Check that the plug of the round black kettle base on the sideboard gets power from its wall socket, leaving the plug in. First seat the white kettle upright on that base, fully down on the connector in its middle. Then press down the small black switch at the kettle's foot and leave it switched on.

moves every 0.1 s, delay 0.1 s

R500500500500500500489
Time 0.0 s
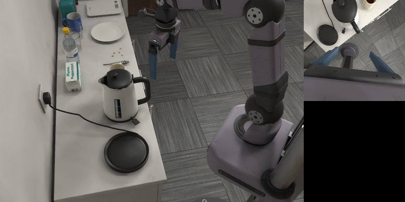C549 R512688449500600500555500584128e566598400

R496502502500496500500
R489506505500490501466
R481510509500483501500
R473514514500475501478
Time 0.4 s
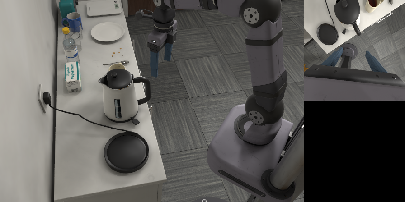C549 R509690451499600500546500589094e565598401

R468517516501471502500
R467517516501471502487
R471515515501475502500
R476513512500479502495
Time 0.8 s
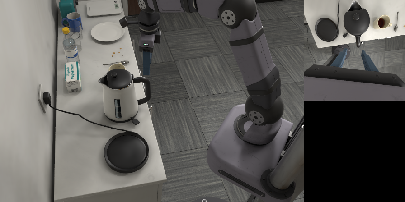C549 R495697457498600499505501600058e554605409

R482509509500485502500
R489506506501491502500
R495503503501495501500
hold
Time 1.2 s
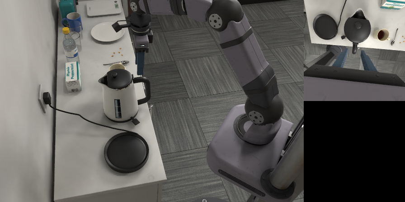C549 R489701461496600499485501599053e548610414

hold
R500501500
R500508500
R500518501500500500503
R500529501
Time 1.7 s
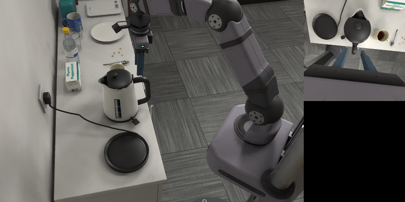C549 R488701461496600499484500599053e547611414

R500537500500500500493
R499540499
R497541499500500500491
R496538499
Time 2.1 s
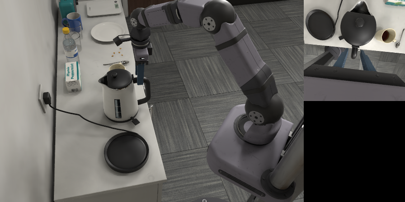C549 R488715461496600499484500599049e544615417

R497534500500500501494
R498529500
R498524500500500500497
R498517500
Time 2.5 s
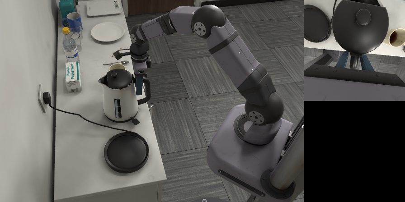C549 R487733461496600499484501599041e539621421

R499510501
R500504500
R500501500
hold
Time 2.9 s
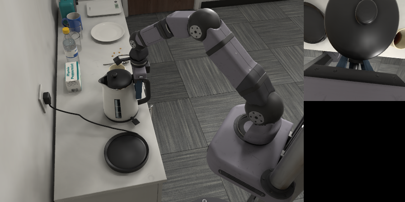C549 R486738461496600499484501599038e538624422

R500500500500500500462
hold
hold
hold
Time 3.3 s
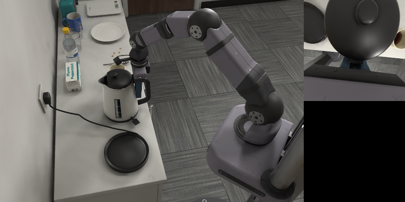C549 R486738461496600499484501599024e538624422

hold
hold
R500494500
R500487499
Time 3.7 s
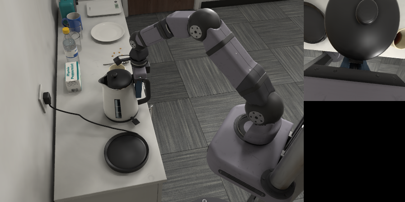C549 R486738461496600499484501599024e538624422

R500475498
R498466494
R500460481
R505466466
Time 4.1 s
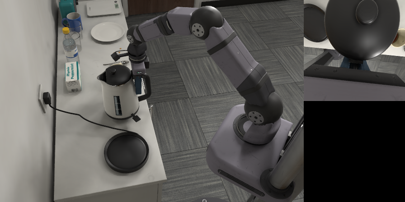C549 R487729459499600499484501599024e539621419

R506479455
R506491450
R507495448
R508494448
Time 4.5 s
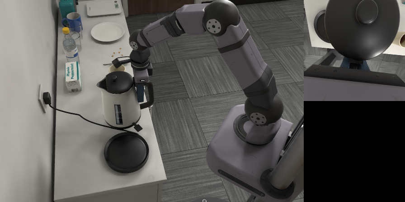C549 R490723439498600500484500599024e545610408

R508493448
R508494449
R507496454
R507499460
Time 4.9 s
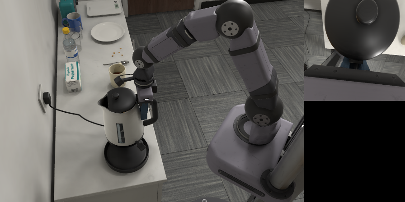C549 R494723417498600500484500599024e550603397

R505504470499500503500
R503508479
R501507487
R500504493
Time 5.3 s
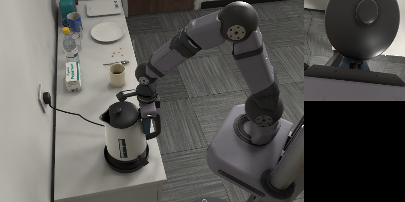C549 R496726405498600500484500599024e551602392

R500499497
R500496499
hold
R499495500499500505500
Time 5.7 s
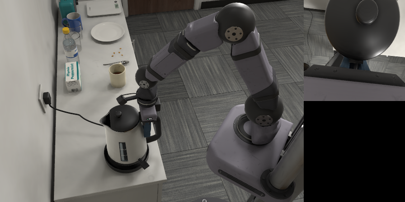C549 R496729403499600499484500599024e549603392

hold
R500495500500500504500
R499495499500500504500
hold
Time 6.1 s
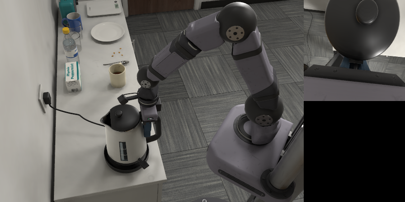C549 R497729404497600500484500599024e550602392

R499495500499500504500
R500495500
hold
hold
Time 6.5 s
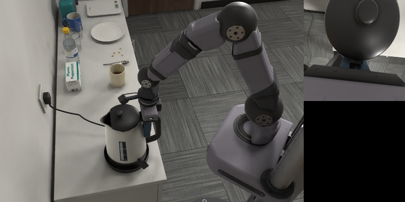C549 R496729404496600499484500599024e550602392

hold
R499494499
hold
hold
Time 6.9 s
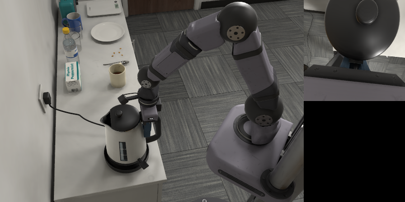C549 R496729403496600499484500599024e550602392

hold
R499499498499500504500
R499503496
R500505496
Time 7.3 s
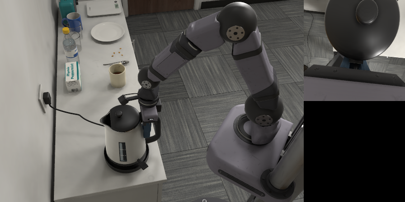C549 R496730403495600499484501599024e550602392

R500504498
R499502499
R499502499
R499501499
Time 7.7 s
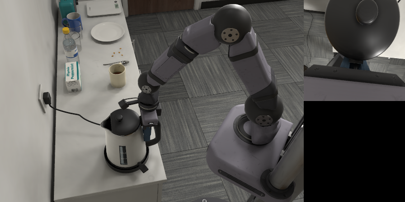C549 R496733402496600499484501599024e547604392

R499501499
hold
hold
R501506500500500498522
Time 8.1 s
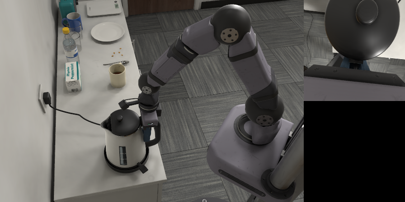C549 R496734402495600499484501599024e547604392

R503505500501500496500
hold
R502500500500500500504
R504498500
